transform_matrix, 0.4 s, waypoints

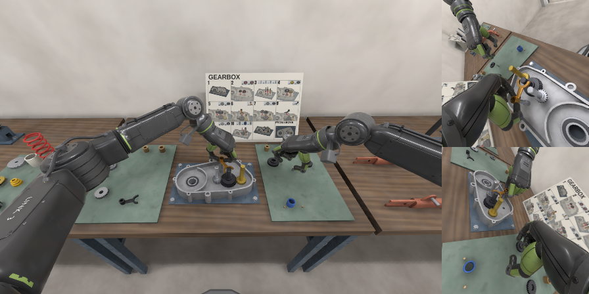R 488 -221 98, 0 0 -100, 64 77 0, 22, tips 16 21 106, 17 73 108, 6 44 74, -10 40 66, -22 39 60. L 531 -5 76, 6 3 -100, 19 98 4, 5, tips 18 -32 107, 18 -59 107, 6 -45 62, -11 -43 56, -22 -41 51. Base. Head 0 43. Camera 106 -2 543, 73 0 -68, 0 -100 0
right matrix: -0.770 0.638 -0.004 0.488 0.638 0.770 0.004 -0.221 0.005 0.000 -1.000 0.098; gripper: 0.022; thumb: 0.016 0.021 0.106; index: 0.017 0.073 0.108; middle: 0.006 0.044 0.074; ring: -0.010 0.040 0.066; little: -0.022 0.039 0.060
left matrix: -0.980 0.190 0.056 0.531 0.192 0.981 0.032 -0.005 -0.049 0.042 -0.998 0.076; gripper: 0.005; thumb: 0.018 -0.032 0.107; index: 0.018 -0.059 0.107; middle: 0.006 -0.045 0.062; ring: -0.011 -0.043 0.056; little: -0.022 -0.041 0.051
base: 0.000 0.000 0.000
head: -0.001 0.751

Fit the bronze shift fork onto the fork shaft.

right matrix: -0.770 0.638 -0.004 0.488 0.638 0.770 0.003 -0.221 0.005 0.000 -1.000 0.098; little: -0.021 0.039 0.060
left matrix: -0.980 0.190 0.057 0.531 0.192 0.981 0.032 -0.005 -0.050 0.042 -0.998 0.073; gripper: 0.000; thumb: 0.018 -0.036 0.105; index: 0.020 -0.053 0.104; middle: 0.006 -0.045 0.063; ring: -0.011 -0.044 0.055; little: -0.021 -0.041 0.051
head: 0.001 0.751
